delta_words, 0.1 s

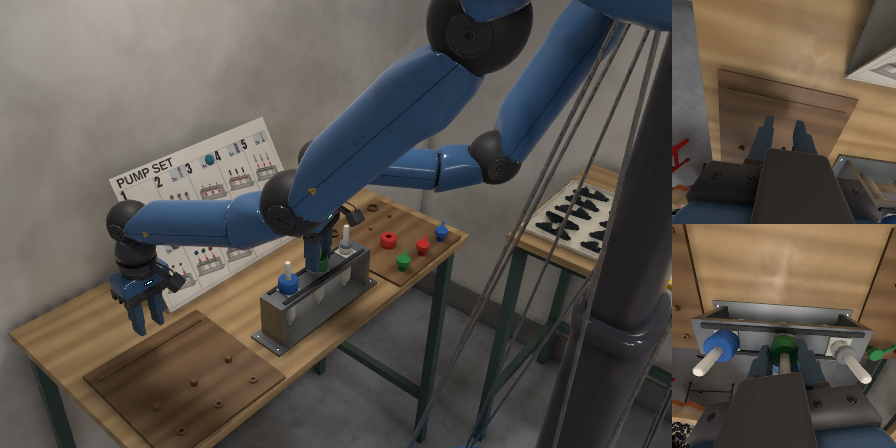R -17 774 1041, 1 100 0, 44 0 90, 38. L -329 822 896, 0 100 0, 66 0 76, 30. Base. Camera 1710, 1 55 83, 100 -2 0

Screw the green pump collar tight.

R right 0 cw 19 close 3 L right 0 tipaway 0 B500500500
